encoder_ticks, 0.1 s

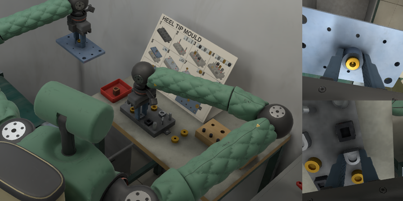R joints 103 26 -90 125 -78 88 22, 534 53 41, 0 0 -100, -97 24 0, 26. L joints 100 71 -80 109 99 -107 25, 675 473 132, 0 0 -100, -25 -97 0, 34. Torso joints 453. Camera -594 -631 1283, 65 37 -66, 54 -84 6
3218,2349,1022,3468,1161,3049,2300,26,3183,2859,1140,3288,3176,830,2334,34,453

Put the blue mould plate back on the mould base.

3217,2349,1022,3467,1161,3050,2300,42,3185,2858,1140,3287,3177,828,2334,24,453
